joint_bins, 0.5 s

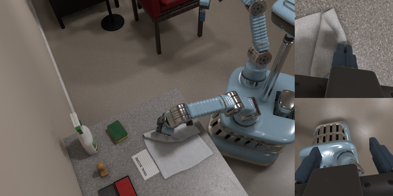R joints -32 13 -10 59 -18 115 15, 425 -202 961, 0 0 -100, 0 -100 0, 94. L joints 31 14 -10 38 6 96 -31, 439 578 938, 45 -2 -89, 16 -98 11, 4. Torso joints 254. Camera 166 1154 2188, 26 -48 -84, -94 -34 -10

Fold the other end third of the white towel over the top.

128 128 128 128 128 128 128 255 131 122 128 132 135 119 132 5 128
